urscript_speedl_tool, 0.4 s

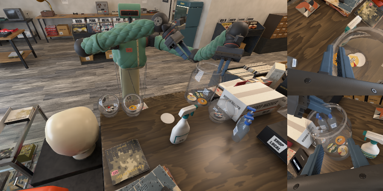R 221 255 639, 68 60 -41, -54 3 -84, 47. L 377 311 560, -34 75 -57, -82 5 56, 10. Camera 717, 1 63 77, 100 -1 0

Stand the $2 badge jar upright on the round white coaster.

speedl(in_tool([-0.026, -0.083, -0.058, 0.50, -0.33, -0.39]), a=5) # right
rq_move(167) # right
speedl(in_tool([0.042, 0.129, 0.021, -0.45, 0.03, 0.52]), a=5) # left
rq_move(255) # left
